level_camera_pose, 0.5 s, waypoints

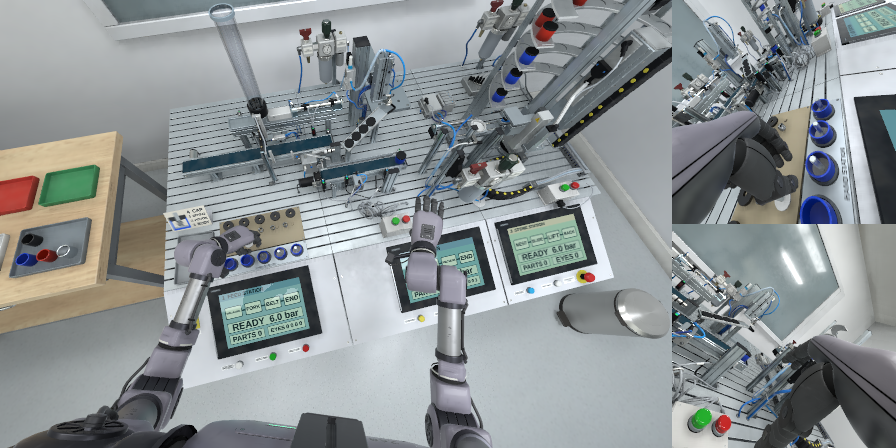R 255 675 281, 27 80 53, 11 -57 81, 96, tips 15 -12 123, 26 105 124, 5 106 125, -16 106 122, -40 102 103. L -297 812 227, 2 100 2, -67 3 -74, 19, tips 15 -30 124, 22 -64 125, 5 -64 125, -11 -40 66, -27 -37 59. Base. Camera 886, 0 93 36, 100 0 0
R564669320527580553511443581096t500500500i500500500m500500500r500500500l500500500 L426703307502600502433503426019t500500500i500500500m500500500r500500500l500500500 B500500500

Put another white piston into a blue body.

R564669320527581553511443582096 L416703315502600502434503425019m500501500r500500499
